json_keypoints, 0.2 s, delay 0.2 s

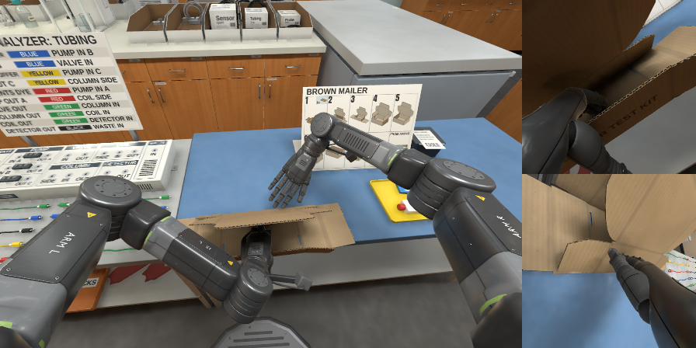R 533 -137 846, 27 13 -96, -78 61 -14, 29, tips 56 104 74, 26 142 99, 5 153 102, -18 145 98, -39 121 88. L 322 -34 807, 18 -14 -97, -98 4 -19, 96, tips 15 13 123, 21 -106 124, 4 -107 125, -12 -107 122, -28 -103 103. Base. Head -3 46. Camera 85 -4 1398, 67 -3 -74, -5 -100 0
{"right": {"points": [500.5, -152.0, 960.7, 551.8, -151.8, 849.5, 513.6, -122.2, 842.7], "thumb": [55.9, 103.5, 74.3], "index": [26.5, 141.7, 99.4], "middle": [4.6, 153.1, 102.0], "ring": [-17.7, 144.8, 97.6], "little": [-39.4, 120.9, 87.9]}, "left": {"points": [300.3, -16.7, 923.3, 265.3, -31.8, 795.5, 379.1, -36.3, 817.6], "thumb": [15.1, 12.5, 122.8], "index": [21.2, -105.6, 123.9], "middle": [3.9, -106.5, 125.0], "ring": [-12.3, -106.5, 122.0], "little": [-28.0, -102.9, 103.1]}, "base": [0.0, 0.0, 0.000], "head": [-0.050, 0.801]}

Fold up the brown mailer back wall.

{"right": {"points": [494.8, -151.3, 957.9, 547.0, -154.4, 846.9, 507.2, -122.9, 839.2], "index": [28.4, 146.2, 91.4], "middle": [4.6, 153.1, 101.9], "ring": [-17.7, 144.9, 97.4], "little": [-40.0, 122.9, 85.1]}, "left": {"points": [304.4, -15.9, 913.8, 266.5, -30.8, 788.5, 373.9, -35.6, 803.7], "thumb": [15.2, 12.6, 123.3], "index": [21.1, -105.7, 123.9], "middle": [4.0, -96.6, 127.6], "ring": [-12.3, -106.1, 122.0], "little": [-28.3, -103.4, 102.3]}, "head": [-0.052, 0.800]}
